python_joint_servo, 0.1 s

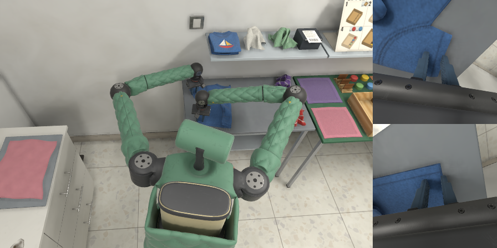R joints 102 26 -108 118 -88 74 -90, 615 28 744, 1 0 -100, 0 100 0, 24. L joints 86 32 -89 91 86 -89 89, 850 94 745, 1 1 -100, -51 86 0, 24. Torso joints 455. Base. Camera -488 7 2120, 61 6 -79, 14 -99 3
right.servo_j([1.773, 0.462, -1.884, 2.059, -1.528, 1.293, -1.578])
right.gripper.move(0.024)
left.servo_j([1.502, 0.560, -1.553, 1.581, 1.497, -1.550, 1.551])
left.gripper.move(0.024)
torso.move(0.455)
base.move(0.000, 0.000, 0.000)

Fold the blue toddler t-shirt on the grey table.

right.servo_j([1.770, 0.465, -1.885, 2.058, -1.528, 1.289, -1.582])
right.gripper.move(0.022)
left.servo_j([1.499, 0.557, -1.554, 1.578, 1.495, -1.547, 1.551])
left.gripper.move(0.020)
